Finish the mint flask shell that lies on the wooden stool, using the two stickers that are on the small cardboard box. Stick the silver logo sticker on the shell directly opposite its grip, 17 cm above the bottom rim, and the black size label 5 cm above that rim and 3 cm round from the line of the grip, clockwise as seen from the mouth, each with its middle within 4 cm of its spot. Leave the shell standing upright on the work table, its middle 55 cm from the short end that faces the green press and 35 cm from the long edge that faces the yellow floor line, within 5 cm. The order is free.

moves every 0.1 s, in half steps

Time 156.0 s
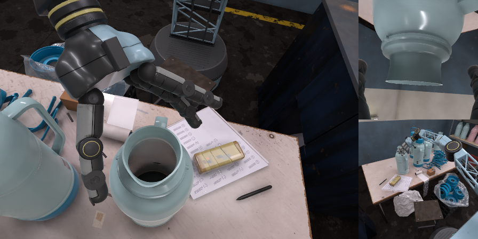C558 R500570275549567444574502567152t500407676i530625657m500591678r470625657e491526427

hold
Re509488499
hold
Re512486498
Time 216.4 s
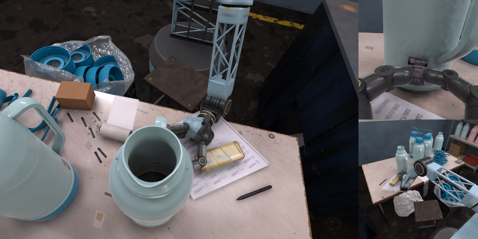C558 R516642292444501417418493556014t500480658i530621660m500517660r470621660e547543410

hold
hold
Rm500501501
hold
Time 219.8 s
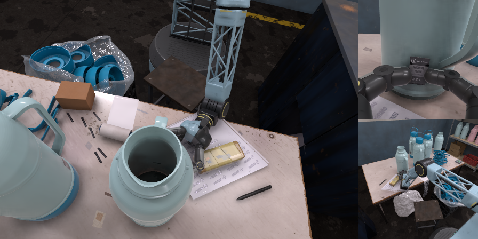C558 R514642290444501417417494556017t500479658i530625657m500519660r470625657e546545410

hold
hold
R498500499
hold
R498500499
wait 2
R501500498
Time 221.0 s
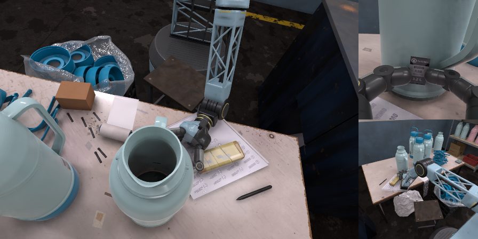C558 R514642289444501417417494556017t500479658i530625657m500519661r470625657e546546410

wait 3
R499500497
Rm500500499
hold
hold
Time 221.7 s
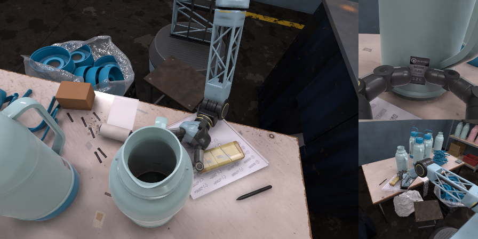C558 R514642289444501417417494556017t500479658i530625657m500519660r470625657e546546410

Rt500497500m500504499
Rt500495500m500507500
Rm500508500
Rm500507500
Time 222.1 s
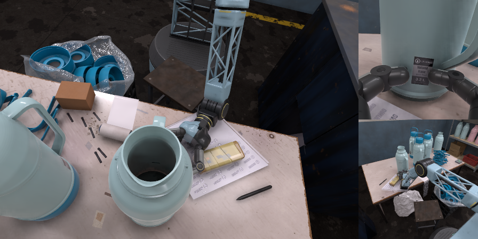C558 R514642289444501417417494556027t500475658i530625657m500525660r470625657e546546410

Rt500498500m500504500
Rm500501500
Rm500498500
hold
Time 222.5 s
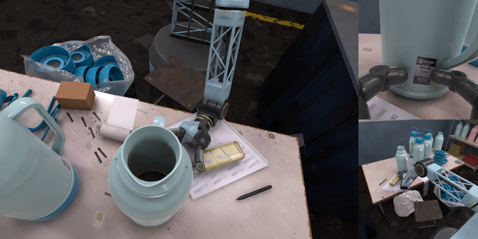C558 R514642289444501417417494556030t500473657i530625657m500527660r470625657e546546410

Rm500497500
Rm500497500
hold
hold
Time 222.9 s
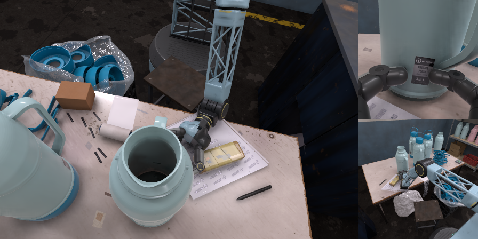C558 R514642289444501417417494556028t500473658i530625657m500525660r470625657e546546410

hold
R503500503
R504500506
R508498507m500499500
R508496507
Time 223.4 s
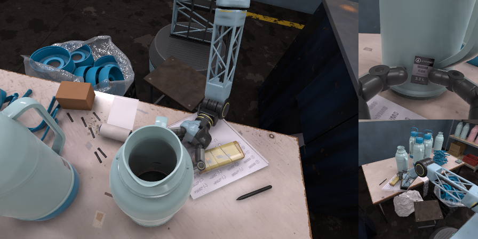C558 R514642289444501417417494556027t500473658i530625657m500524660r470625657e546545410

R507496503
R503496499
R500498496
R498498495m500501500
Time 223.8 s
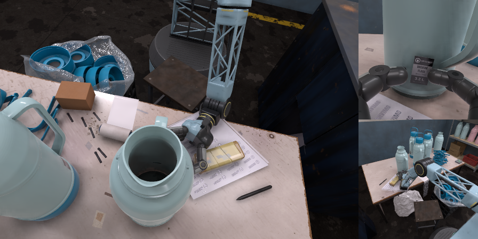C558 R516642290444501417417494556027t500473658i530625657m500523660r470625657e547545410

R496500494
R495500496m500501501
hold
R498500499
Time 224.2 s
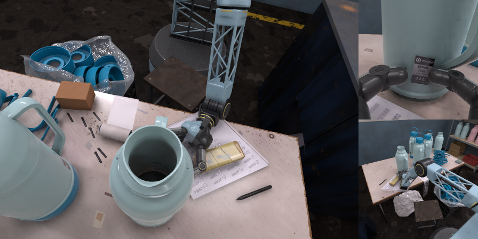C558 R515642289444501417417494556028t500473658i530625657m500524660r470625657e546545410

hold
hold
Rm500500499
hold
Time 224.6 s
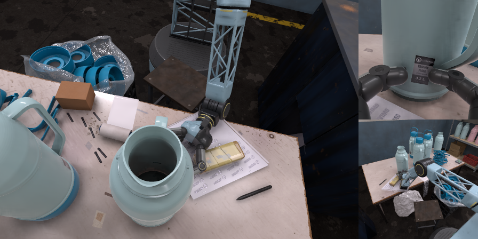C558 R515642289444501417417494556028t500473658i530625657m500524661r470625657e546545410

R503500497
R504500495
hold
hold
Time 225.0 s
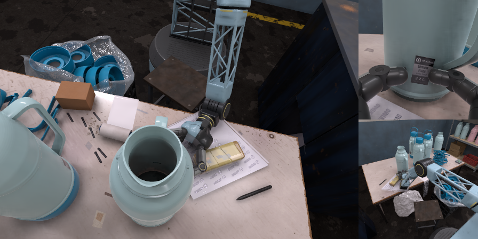C558 R515642288444501417417494555028t500473658i530625657m500524660r470625657e546545410

hold
R501500498500502500500m500501500
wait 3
R499498497
hold
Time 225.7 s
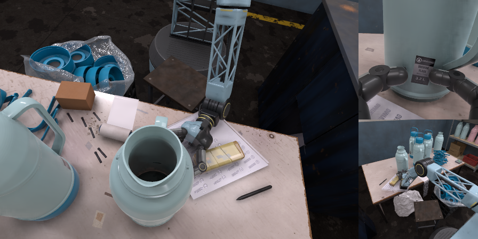C558 R515642288445502417417494555029t500473658i530625657m500525660r470625657e546545410

hold
R504500501
R506500507m500499500
R509500510
R507498509
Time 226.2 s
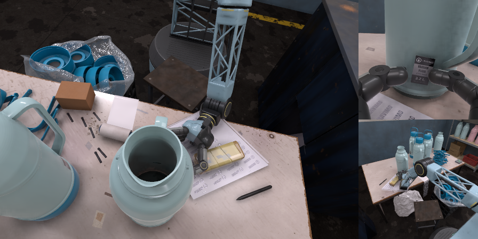C558 R516642290444501417417494556028t500473658i530625657m500524660r470625657e547544410

R504498506m500500501
Rm500500501
hold
hold
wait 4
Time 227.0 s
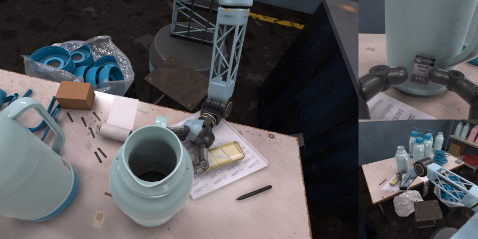C558 R517642290444501417417494556028t500473658i530625657m500524661r470625657e547544410

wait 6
R495500496
R493500491
R493500491
R496500494
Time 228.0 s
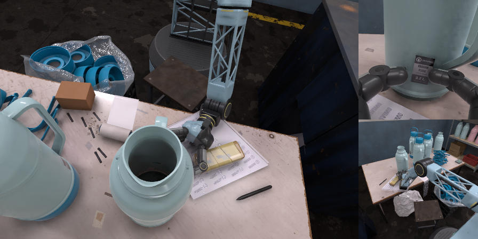C558 R516642289444501417417494556028t500473658i530625657m500524661r470625657e547545410

R498500495
hold
hold
hold
hold
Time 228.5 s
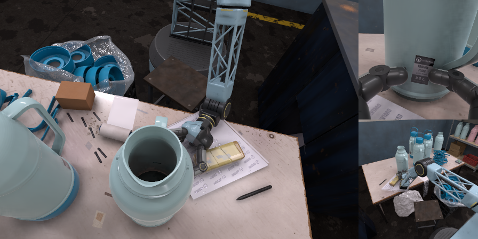C558 R515642288444502417417494555028t500473658i530625657m500524661r470625657e546545410

R499500497
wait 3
R498504499
hold
R498504499
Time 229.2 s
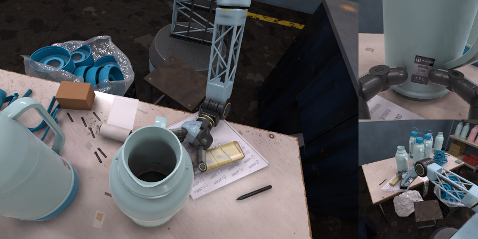C558 R515642288444502417417494555028t500473658i530625657m500524661r470625657e546545410

hold
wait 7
R499504497
hold
hold
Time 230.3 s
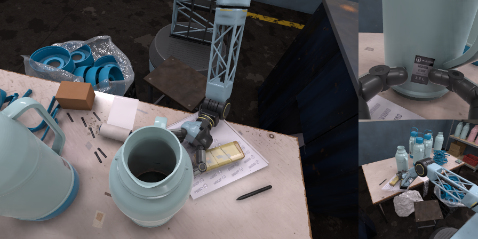C558 R515642288444502417417495555028t500473658i530625657m500524661r470625657e546545410

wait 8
R498502499
R498504499
hold
hold
hold
R499502502
hold
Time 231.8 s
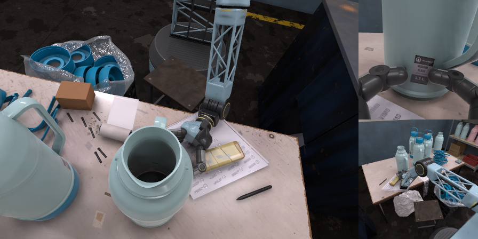C558 R515642288444502417417495555027t500473658i530625657m500524661r470625657e546545410

R499502502
hold
hold
R500500500
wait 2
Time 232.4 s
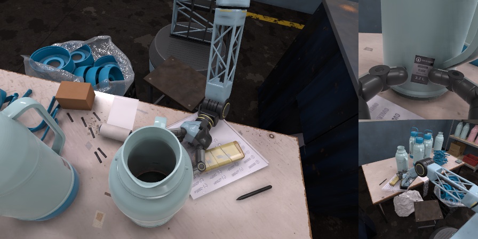C558 R514642289444502417417494556027t500473658i530625657m500524661r470625657e546545410

hold
R504500506
R509500514
R520500521
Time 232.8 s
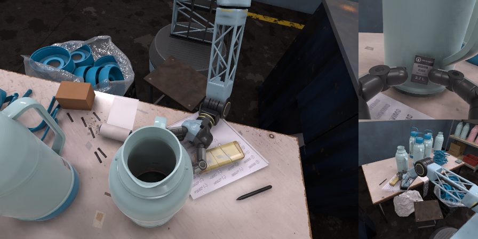C558 R516642291444501417417494556027t500473658i530625657m500524661r470625657e546545410

R523498524
R524500527
R518498526
R510500517
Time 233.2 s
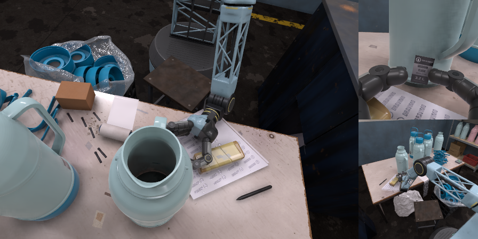C558 R520642296444501417417494556027t500473658i530625657m500524661r470625657e549542410

hold
R494502489
R484500476
R479500470
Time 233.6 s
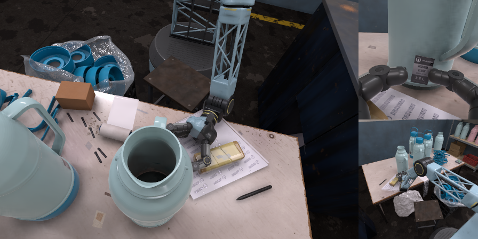C558 R518642293444501417417494556027t500473658i530625657m500524661r470625657e548543410

R481500473e500514500
R485498479e503512499
R489500485e499506497
R493498491e496504500
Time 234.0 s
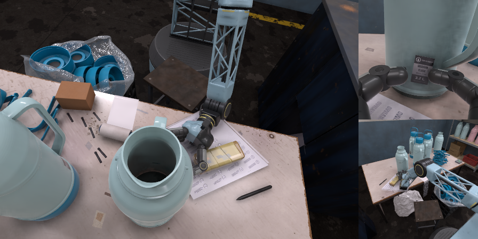C558 R516642289444501417417494556027t500473658i530625657m500524661r470625657e548545410

R496502494
R498502495
R496500494
hold
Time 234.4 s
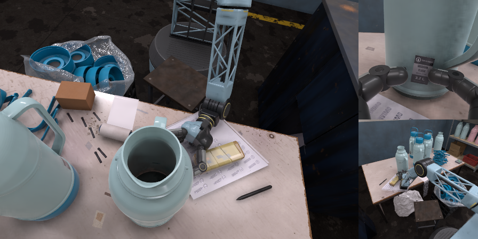C558 R515642288445502417417494555027t500473658i530625657m500524661r470625657e547545410

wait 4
R499500497
hold
hold
R497500497
hold
R499500497
hold
hold
hold
R498500499
R496500500
